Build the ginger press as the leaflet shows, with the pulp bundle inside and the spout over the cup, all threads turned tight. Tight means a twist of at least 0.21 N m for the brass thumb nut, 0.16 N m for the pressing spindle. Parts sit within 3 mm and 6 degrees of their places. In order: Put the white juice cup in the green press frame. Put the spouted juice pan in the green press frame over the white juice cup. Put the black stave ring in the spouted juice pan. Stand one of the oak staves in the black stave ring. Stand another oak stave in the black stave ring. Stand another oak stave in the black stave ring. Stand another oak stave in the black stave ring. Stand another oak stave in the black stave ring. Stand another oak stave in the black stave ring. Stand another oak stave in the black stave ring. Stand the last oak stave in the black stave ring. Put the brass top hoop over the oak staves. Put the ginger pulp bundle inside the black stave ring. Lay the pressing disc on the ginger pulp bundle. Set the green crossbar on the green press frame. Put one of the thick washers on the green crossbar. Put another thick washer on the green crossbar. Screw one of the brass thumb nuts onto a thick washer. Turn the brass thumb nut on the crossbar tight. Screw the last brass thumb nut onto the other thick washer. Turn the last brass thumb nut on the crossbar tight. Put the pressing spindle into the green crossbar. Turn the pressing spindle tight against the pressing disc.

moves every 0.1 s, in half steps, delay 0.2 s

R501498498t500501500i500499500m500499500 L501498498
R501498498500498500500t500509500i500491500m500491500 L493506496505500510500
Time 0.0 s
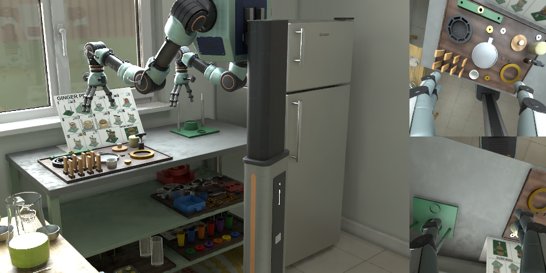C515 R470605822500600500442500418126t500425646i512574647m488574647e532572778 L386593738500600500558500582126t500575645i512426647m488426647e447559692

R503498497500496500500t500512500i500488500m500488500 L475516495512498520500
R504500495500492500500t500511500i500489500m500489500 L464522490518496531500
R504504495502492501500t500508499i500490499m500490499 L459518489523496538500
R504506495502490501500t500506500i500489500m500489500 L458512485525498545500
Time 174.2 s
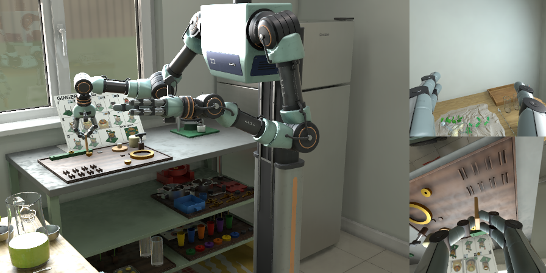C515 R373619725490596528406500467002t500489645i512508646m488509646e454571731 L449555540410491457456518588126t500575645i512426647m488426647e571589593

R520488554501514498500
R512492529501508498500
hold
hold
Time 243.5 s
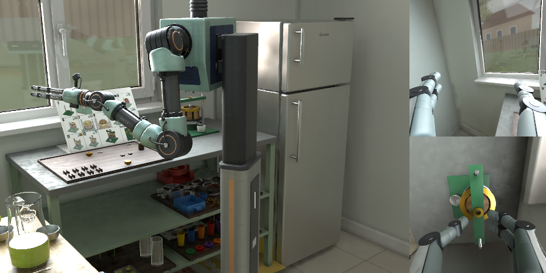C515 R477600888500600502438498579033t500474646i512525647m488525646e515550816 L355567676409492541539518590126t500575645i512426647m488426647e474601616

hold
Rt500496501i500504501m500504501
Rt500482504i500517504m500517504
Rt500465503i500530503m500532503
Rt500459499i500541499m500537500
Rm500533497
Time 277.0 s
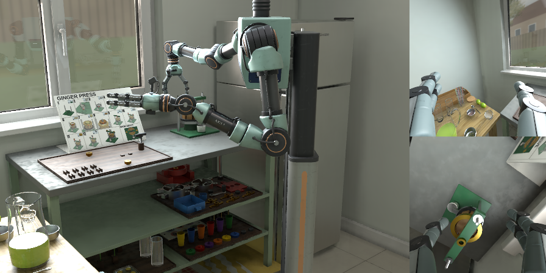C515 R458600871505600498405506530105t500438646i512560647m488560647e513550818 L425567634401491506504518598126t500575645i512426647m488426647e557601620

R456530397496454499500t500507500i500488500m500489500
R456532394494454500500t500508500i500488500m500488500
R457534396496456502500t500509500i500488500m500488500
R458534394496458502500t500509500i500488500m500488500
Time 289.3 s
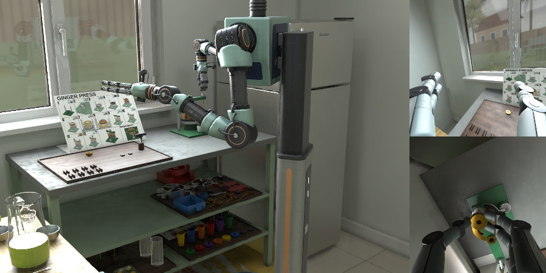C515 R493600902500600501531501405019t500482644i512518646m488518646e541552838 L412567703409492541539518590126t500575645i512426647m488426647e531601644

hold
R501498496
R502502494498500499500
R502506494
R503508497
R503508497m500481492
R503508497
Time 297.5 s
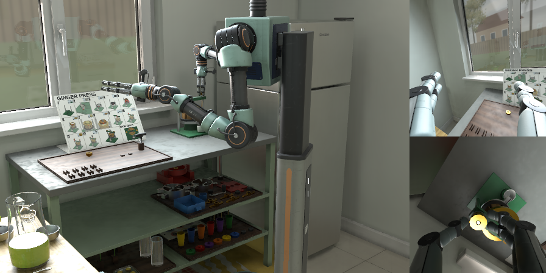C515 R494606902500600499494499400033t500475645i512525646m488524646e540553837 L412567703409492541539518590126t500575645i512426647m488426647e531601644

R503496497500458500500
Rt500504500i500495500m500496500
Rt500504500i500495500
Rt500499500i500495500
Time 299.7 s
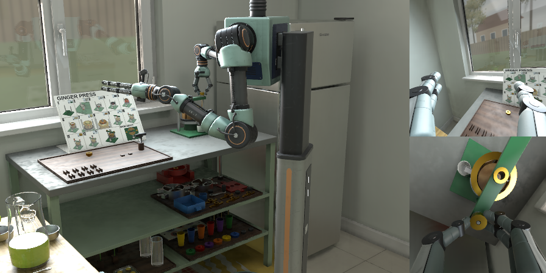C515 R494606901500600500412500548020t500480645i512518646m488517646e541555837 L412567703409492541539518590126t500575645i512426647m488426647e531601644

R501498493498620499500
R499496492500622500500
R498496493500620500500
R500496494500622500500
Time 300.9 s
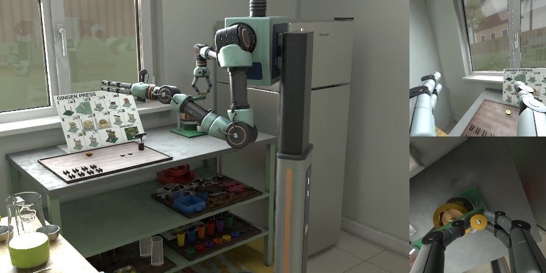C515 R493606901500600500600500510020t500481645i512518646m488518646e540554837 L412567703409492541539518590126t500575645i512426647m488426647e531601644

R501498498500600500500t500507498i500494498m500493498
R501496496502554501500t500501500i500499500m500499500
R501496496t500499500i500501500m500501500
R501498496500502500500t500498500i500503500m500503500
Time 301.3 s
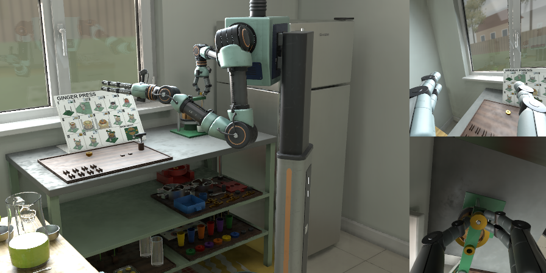C515 R493607901500600500582500443020t500480645i512518646m488518646e540554837 L412567703409492541539518590126t500575645i512426647m488426647e531601644

Rt500497500i500504500m500504500
Ri500504500m500504500
hold
Rt500499500i500502500m500503500
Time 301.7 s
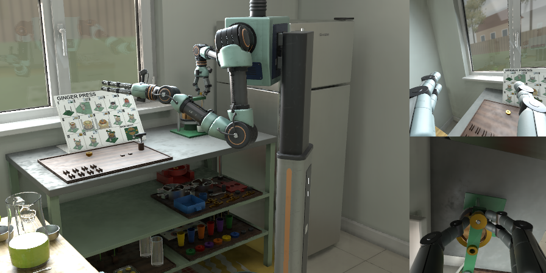C515 R493607901500600500577500437027t500477645i512522647m488521647e540554837 L412567703409492541539518590126t500575645i512426647m488426647e531601644

Rt500499500
Rt500499500
Rt500499500
Rt500499500
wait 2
R503496497500452500500
R501496496500406500500
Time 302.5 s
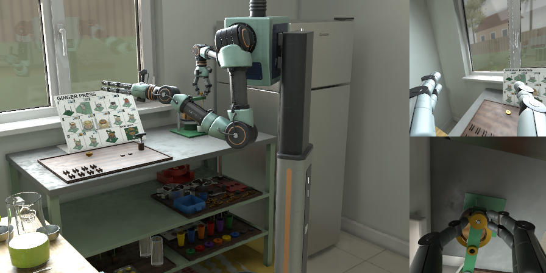C515 R493607901500600500578500437033t500475645i512524647m488524647e540554837 L412567703409492541539518590126t500575645i512426647m488426647e531601644

R501496496500382500500
R502498494502378501500
R502498494502378501500
R504498495500378500500
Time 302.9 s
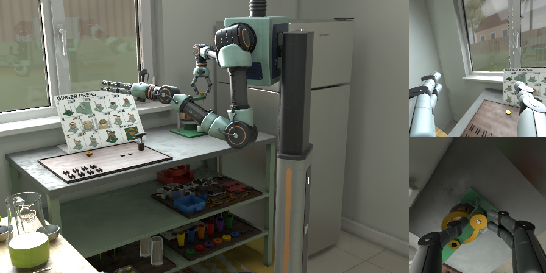C515 R493606901500600500600500494033t500474646i512524647m488524647e540554837 L412567703409492541539518590126t500575645i512426647m488426647e531601644

R504496495500378500500
R502496494500376500500
R504496495500378500500
R503496497500378500500
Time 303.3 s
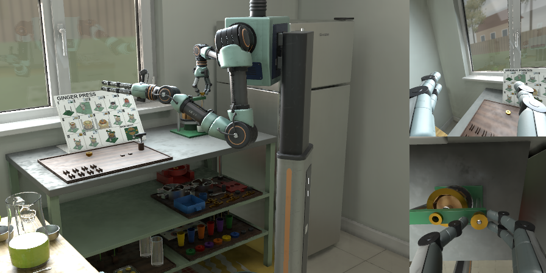C515 R493607901500600500570500572033t500474646i512524647m488524647e541555837 L412567703409491541539518590126t500575645i512426647m488426647e531601644

R504496498500380500500
R504498498500380500500
R504498498500380500500
R503496497500380500500
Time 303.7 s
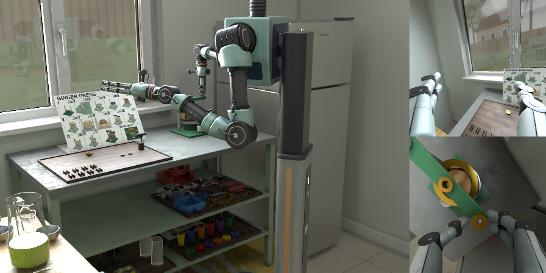C515 R494606901500600500491500600033t500474646i512524647m488524647e541555837 L412567703409492541539518590126t500575645i512426647m488426647e531601644

R503496497500378500500
R503496497500378500500
R503498500500380500500
R503498500500380500500
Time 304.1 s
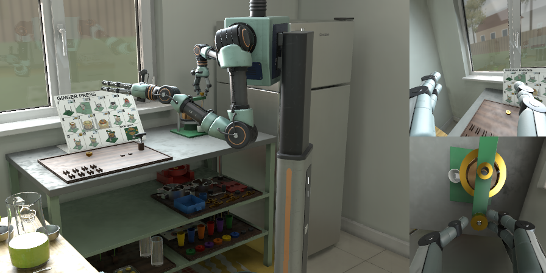C515 R494606901500600500419500558033t500474646i512524647m488524647e541555837 L412567703409492541539518590126t500575645i512426647m488426647e531601644

R501498498500378500500
R500496497502380501500
R500496497502378501500
R501496498500380500500
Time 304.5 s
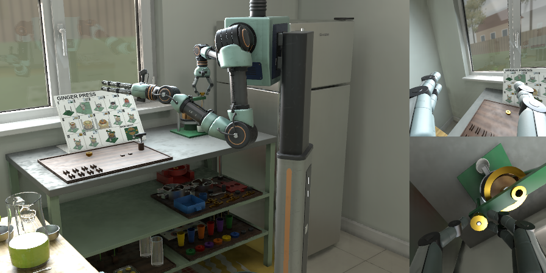C515 R494607901500600499401500489033t500474646i512524647m488524647e541554837 L412567703409492541539518590126t500575645i512426647m488426647e531601644

R501496498500380500500
R500496497500380500500
R500498497500380500500
R500498497500380500500
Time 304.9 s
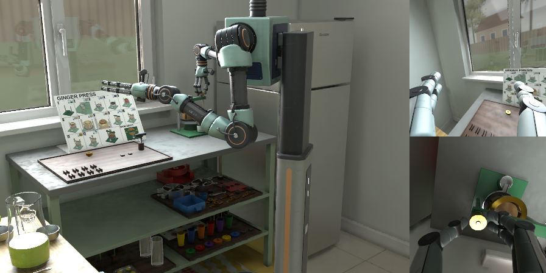C515 R494606901500600500453500412033t500474646i512524647m488524647e540554837 L412567703409491541539518590126t500575645i512426647m488426647e531601644

R498498496502380501500t500502500i500498500m500498500
R500496494502412501500t500505500i500495500m500495500
R501496496500458500500i500495500
R503496497500490500500t500505500i500495500m500495500
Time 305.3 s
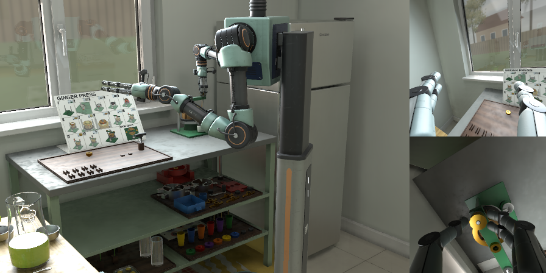C515 R493607901500600500533500406031t500475645i512524647m488524647e540554837 L412567703409492541539518590126t500575645i512426647m488426647e531601644

Rt500500499i500495500m500495500
Rt500502500i500499500m500499500
Rt500507498i500496499m500497499
Rt500513496i500493497m500494497
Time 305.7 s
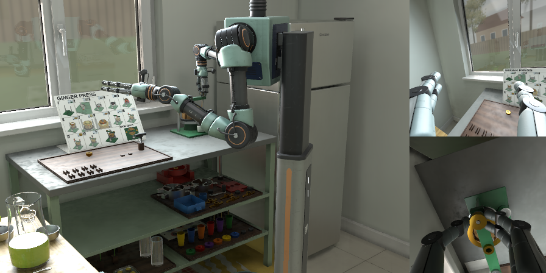C515 R493606901500600500542500409024t500478645i512519647m488518647e540554837 L412567703409491541539518590126t500575645i512426647m488426647e531601644

R501498498500502500500t500515494i500490496m500491496
R503498497500534500500
R504496495500580500500t500514495i500489496m500490497
R504496495500610500500
R504496495500618500500
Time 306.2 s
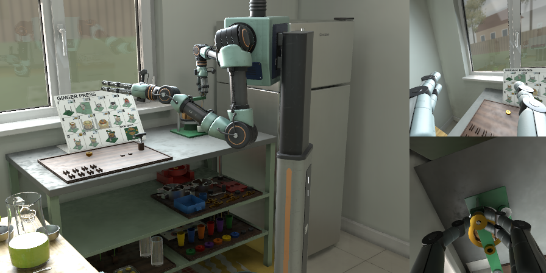C515 R493607902500600500535500406020t500481645i512519646m488518646e540554837 L412567703409492541539518590126t500575645i512426647m488426647e531601644

R504496495500622500500t500513495i500490497m500491497
R504496495500622500500t500514495i500489497m500490497
R505496494500620500500t500515494i500488496
R504496493500620500500
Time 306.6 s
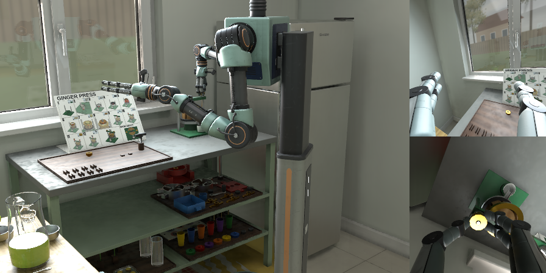C515 R494607902500600500456500410020t500480645i512518646m488517646e540554837 L412567703409492541539518590126t500575645i512426647m488426647e531601644

R504496493500622500500
R504496493500620500500
R504496493498622499500
R502496491498622499500
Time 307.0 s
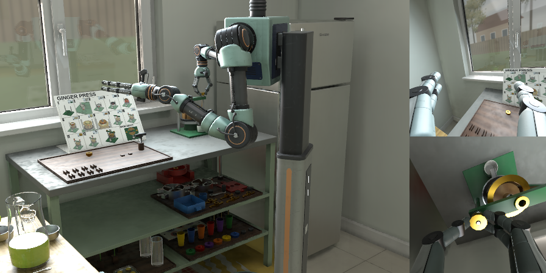C515 R494607901500600500404500474020t500480645i512518646m488518646e541555837 L412567703409492541539518590126t500575645i512426647m488426647e531601644

R502496491500622500500
R501496493500620500500
R501496493500622500500
R499496492500622500500
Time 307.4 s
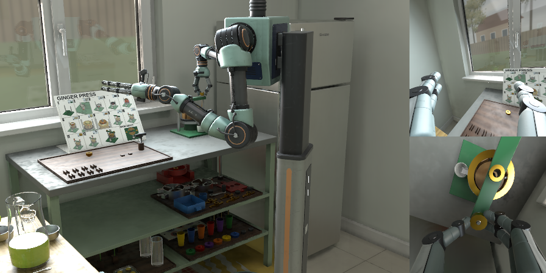C515 R494607901500600500417500556020t500481645i512518646m488518646e541555837 L412567703409492541539518590126t500575645i512426647m488426647e531601644

R499496492500620500500
R500496494500620500500
R500496494500622500500
R500496494500622500500
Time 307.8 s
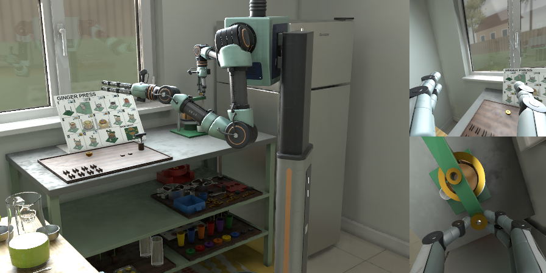C515 R494607901500600500487500599020t500481645i512519646m488518646e542555837 L412567703409492541539518590126t500575645i512426647m488426647e531601644

R498496496500622500500
R498496496500624500500
R498496496500622500500
R500496497502622501500
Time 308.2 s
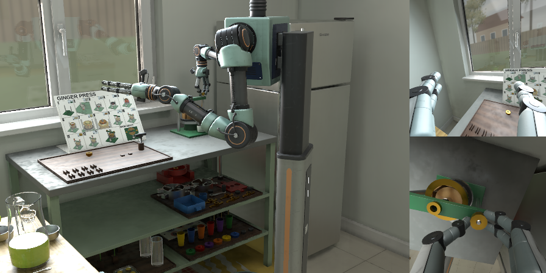C515 R494607901500600500566500575020t500481645i512518646m488518646e541555837 L412567703409492541539518590126t500575645i512426647m488426647e531601644

R500496497502620501500
R501496498500622500500
R501496498500622500500
R503496497500598500500t500508498i500493498m500494498
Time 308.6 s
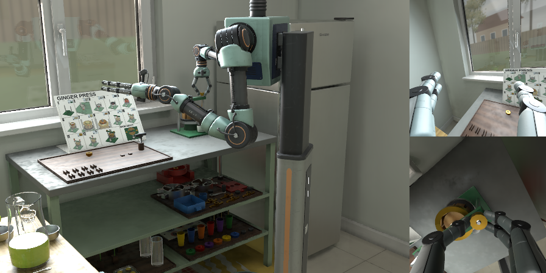C515 R493607901500600500600500499020t500481645i512518646m488518646e541555837 L412567703409492541539518590126t500575645i512426647m488426647e531601644

R501496496502556501500t500501500i500499500m500499500
Rt500499500i500501500m500501500
R501496496500502500500t500498500i500503500m500503500
Rt500497500i500504500m500504500
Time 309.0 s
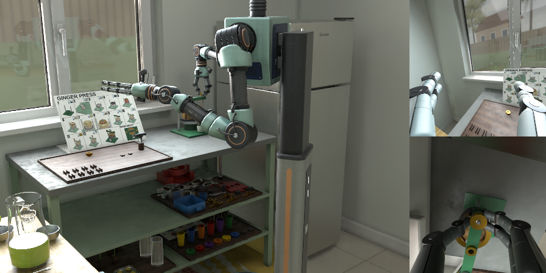C515 R493607901500600500578500438021t500480645i512519647m488518646e540554837 L412567703409492541539518590126t500575645i512426647m488426647e531601644

Rt500497500i500504500m500504500
R503498497m500504500
hold
Rt500499500i500501500
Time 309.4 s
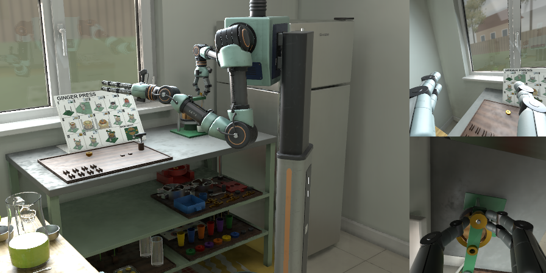C515 R493607901500600500578500437029t500477646i512523647m488522647e540554837 L412567703409492541539518590126t500575645i512426647m488426647e531601644

Rt500499500m500501500
hold
hold
R501496496500454500500
R501496496500406500500
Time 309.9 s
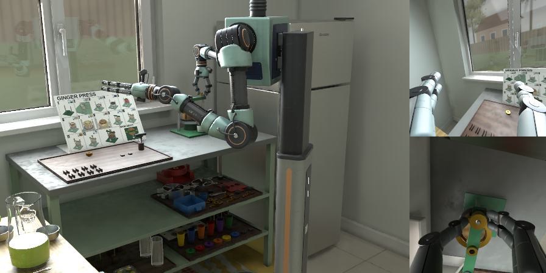C515 R493607901500600500578500437033t500475646i512524647m488524647e540554837 L412567703409491541539518590126t500575645i512426647m488426647e531601644

R501496496502382501500
R502498494502378501500
R502498494500378500500
R502496494500378500500
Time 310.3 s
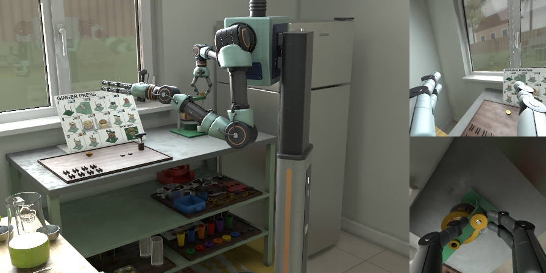C515 R493607901500600500599500484033t500475646i512524647m488524647e540554837 L412567703409492541539518590126t500575645i512426647m488426647e531601644

R502496494500380500500
R504498495500380500500
R504498498500378500500
R504496498500378500500
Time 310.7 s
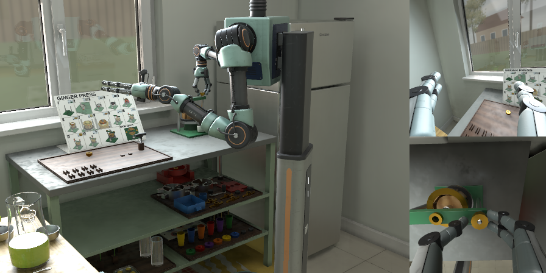C515 R493607900500600500570500572033t500475646i512524647m488524647e541555837 L412567703409492541539518590126t500575645i512426647m488426647e531601644

R504496495500380500500
R504496495500378500500
R504498498500378500500
R504496498500378500500
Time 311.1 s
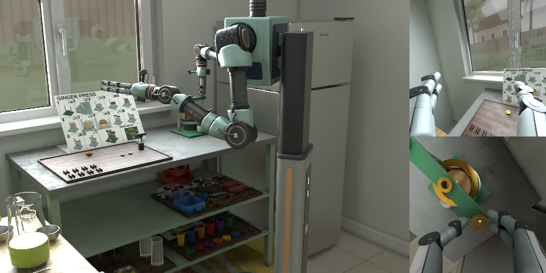C515 R494607900500600500492500600033t500475646i512524647m488524647e541555837 L412567703409492541539518590126t500575645i512426647m488426647e531601644

R503496497500382500500
R503496497500380500500
R503498500500378500500
R501498498500376500500
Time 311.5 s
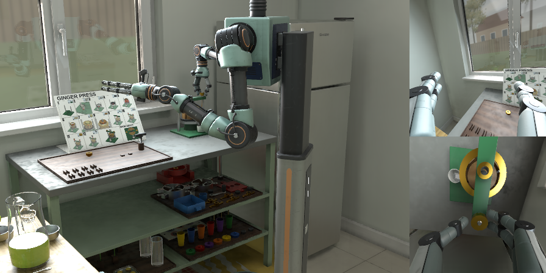C515 R494607901500600500420500560033t500475646i512524647m488524647e541555837 L412567703409492541539518590126t500575645i512426647m488426647e531601644

R501498498500380500500
R501496498500378500500
R501496498500378500500
R498496499500378500500
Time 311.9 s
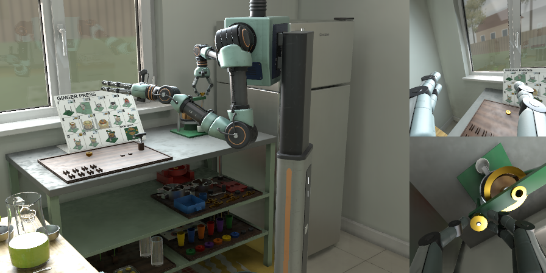C515 R494607901500600500402500479033t500475646i512524647m488524647e541554837 L412567703409492541539518590126t500575645i512426647m488426647e531601644

R498496499500378500500
R500496497500380500500
R501498496500380500500
R501498496500378500500
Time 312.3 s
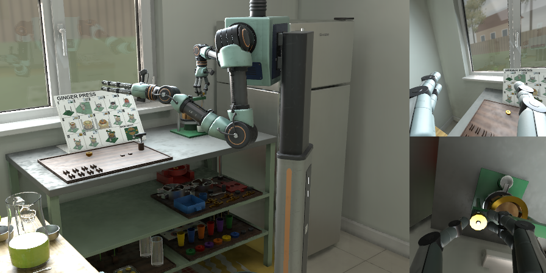C515 R494607901501600500444500417033t500475646i512524647m488524647e540554837 L412567703409491541539518590126t500575645i512426647m488426647e531601644

R498498496499380502500t500502500i500498500m500498500
R500496497500414500500t500505500i500495500m500495500
R501496496502458501500t500505500i500495500
Rt500505500i500495500m500495500
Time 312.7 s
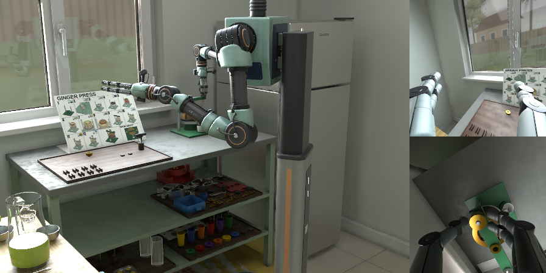C515 R493607901500600499533499406031t500475646i512524647m488524647e540554837 L412567703409491541539518590126t500575645i512426647m488426647e531601644

R503498497t500501500i500494500m500495500
Rt500502500i500498500m500498500
R501498496500500500500t500508497i500495498m500496498
Rt500513495i500491496m500492497
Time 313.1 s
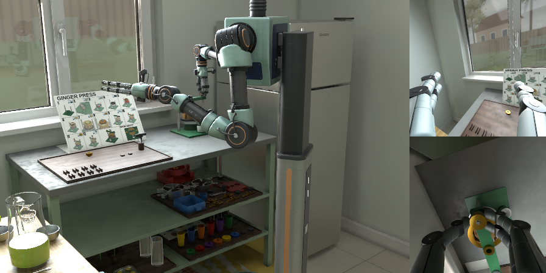C515 R493607901500600500542500409023t500478646i512519647m488519647e540554837 L412567703409491541539518590126t500575645i512426647m488426647e531601644

R501498498500502500500t500517493i500488495m500490496
R503496497500534500500i500489496
R503496497500580500500t500515495
R504496495500612500500t500510497i500492498m500493498
R504496495500618500500
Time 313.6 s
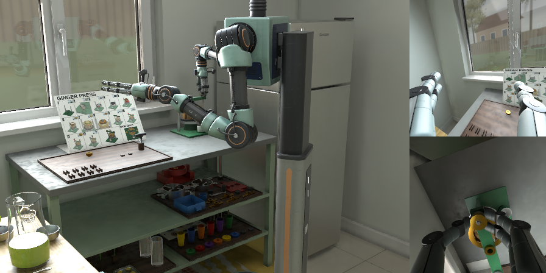C515 R493607902500600500535500406020t500480645i512518646m488518646e540554837 L412567703409492541539518590126t500575645i512426647m488426647e531601644

R504496495500622500500t500511496i500491497
R504496495500624500500t500513495i500490496m500492497
R504496495500622500500t500516494i500488496m500490497
R505496494500620500500
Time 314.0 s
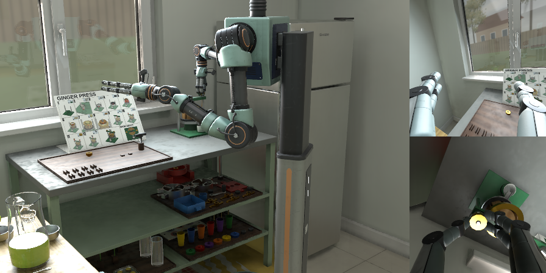C515 R494607902500600500456500410021t500480645i512518647m488518646e540554837 L412567703409492541539518590126t500575645i512426647m488426647e531601644

R504496493500622500500t500511496i500492497m500493498
R504496493500624500500t500513495i500490496m500491497
R504496493500620500500t500515494i500489496m500489496
R502496491500622500500i500488496
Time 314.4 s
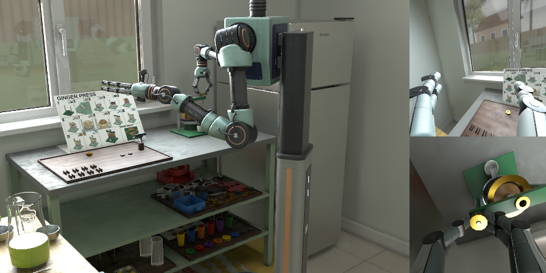C515 R494607901500600500407500464020t500481645i512518646m488518646e541554837 L412567703409492541539518590126t500575645i512426647m488426647e531601644

R501496493500622500500
R501496493500622500500
R501496493500622500500
R501496493500620500500
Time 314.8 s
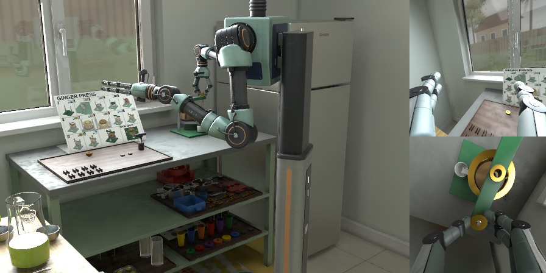C515 R494607901500600500417500555020t500481645i512518646m488518646e541555837 L412567703409492541539518590126t500575645i512426647m488426647e531601644

R500496494500620500500
R500496494500622500500
R500496494500620500500
R500496494500620500500
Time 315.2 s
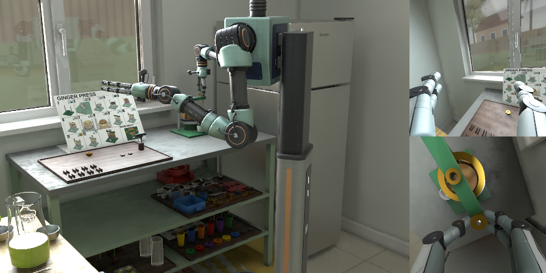C515 R494607901500600500488500599020t500481645i512519646m488518646e541555837 L412567703409492541539518590126t500575645i512426647m488426647e531601644

R500496494500620500500
R498496496500622500500
R500496497500622500500
R500496497500622500500
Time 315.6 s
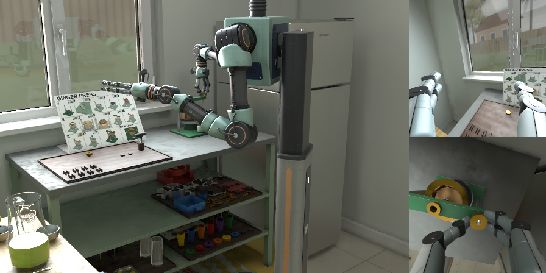C515 R493607901500600500566500575020t500481645i512519647m488518646e541555837 L412567703409492541539518590126t500575645i512426647m488426647e531601644

R500496497502622501500
R500496497502622501500t500513495i500489496m500491497
R503496497500622500500t500514495i500487496m500489497
R503496497500600500500t500508497i500493498m500494498
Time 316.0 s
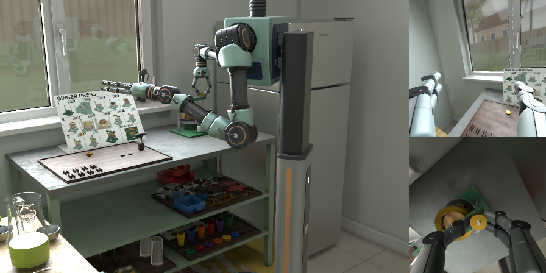C515 R493607901500600500600500499020t500481645i512519646m488518646e540554837 L412567703409492541539518590126t500575645i512426647m488426647e531601644

R501496496500554500500t500501500i500499500m500499500
Rt500499500i500502500m500502500
R501496496500502500500t500498500i500503500m500503500
Rt500497500i500504500m500504500
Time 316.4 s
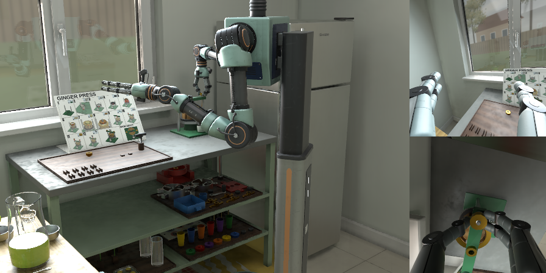C515 R493607901500600500578500438021t500480645i512519647m488518646e540554837 L412567703409492541539518590126t500575645i512426647m488426647e531601644

Rt500497500i500504500m500504500
hold
Rt500498500m500502500
Rm500502500
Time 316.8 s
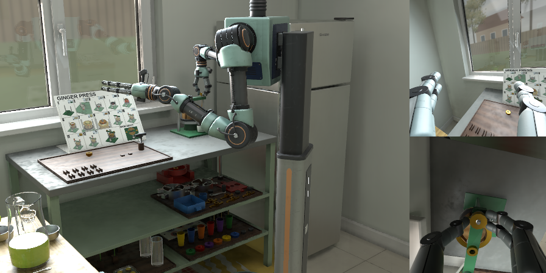C515 R493607901500600500577500437029t500477646i512523647m488522646e540554837 L412567703409492541539518590126t500575645i512426647m488426647e531601644

hold
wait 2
R501498496500452500500
R501496496500404500500
R501496496500380500500
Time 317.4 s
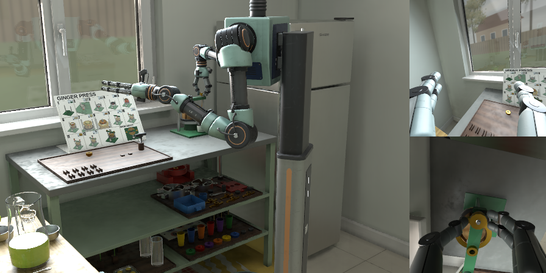C515 R493607901500600500579500439033t500475646i512524647m488525647e540554837 L412567703409491541539518590126t500575645i512426647m488426647e531601644

R502496494502378501500
R502498494502380501500
R504498495500378500500
R504496495500378500500
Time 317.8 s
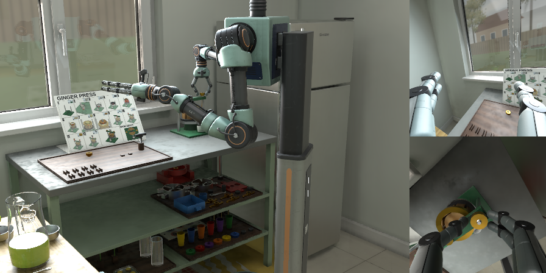C515 R493607901500600500599500517033t500475646i512524647m488525647e540555837 L412567703409492541539518590126t500575645i512426647m488426647e531601644

R504496495500380500500
R504498495500380500500
R503498497500378500500
R503496497500380500500
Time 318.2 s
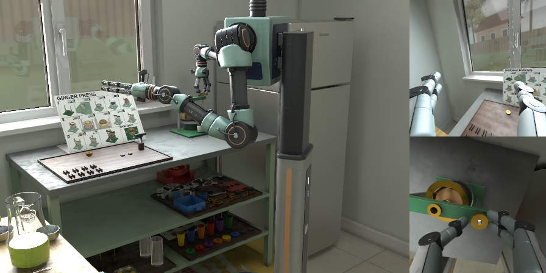C515 R493607900500600500551500586033t500475646i512524647m488525647e541555837 L412567703409492541539518590126t500575645i512426647m488426647e531601644

R504496498500380500500
R504496498500378500500
R504496498500378500500
R503496497500378500500
